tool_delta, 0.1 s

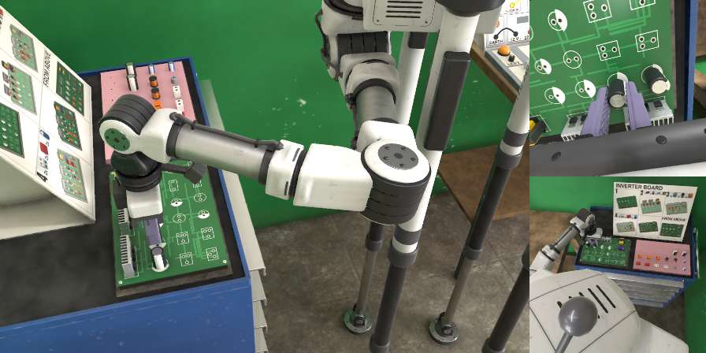R -198 721 619, -1 100 0, 23 0 -97, 21. Base. Camera 1732, -1 70 72, 100 2 0

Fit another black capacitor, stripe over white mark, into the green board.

R500499500500500500479 B500500500
